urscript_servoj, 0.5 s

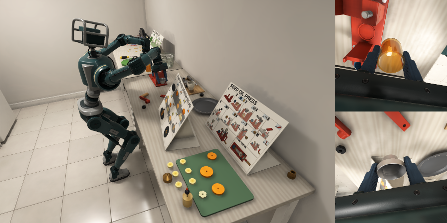R joints 140 56 -127 112 -79 103 -45, 400 -349 158, 0 -38 -93, 100 0 0, 50. L joints 112 9 -94 84 112 -92 -26, 435 -26 150, 0 0 -100, -98 19 0, 45. Torso joints 299. Base. Camera -201 -1558 785, 38 74 -55, 87 -49 -5
servoj([2.4363, 0.9736, -2.2179, 1.9520, -1.3826, 1.7952, -0.7787]) # right
rq_move(138) # right
servoj([1.9600, 0.1566, -1.6391, 1.4619, 1.9556, -1.6073, -0.4581]) # left
rq_move(151) # left
set_torso([0.299])
set_base([0.000, 0.000, 0.0000])

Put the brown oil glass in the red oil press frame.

rq_move(153) # right
servoj([1.9503, 0.1463, -1.6445, 1.4340, 1.9400, -1.6066, -0.4887]) # left
rq_move(167) # left
set_base([0.000, 0.000, -0.0001])
